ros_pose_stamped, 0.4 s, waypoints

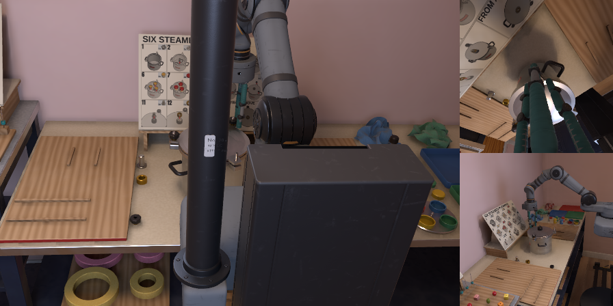R 647 31 180, 1 0 -100, -2 -100 0, 44. Base. Camera -600 219 864, 83 -12 -54, -11 -99 7
pose: {position: {x: 0.6473, y: 0.0307, z: 0.1799}, orientation: {x: 1.000, y: -0.008, z: 0.004, w: 0.000}}
gripper: {position: 0.0436}
base: {forward: 0.0000, left: 0.0000, turn_left: 0.000}

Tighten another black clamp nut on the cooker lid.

pose: {position: {x: 0.6473, y: 0.0307, z: 0.1800}, orientation: {x: 1.000, y: -0.007, z: 0.004, w: 0.000}}
gripper: {position: 0.0036}
base: {forward: 0.0000, left: 0.0002, turn_left: 0.000}
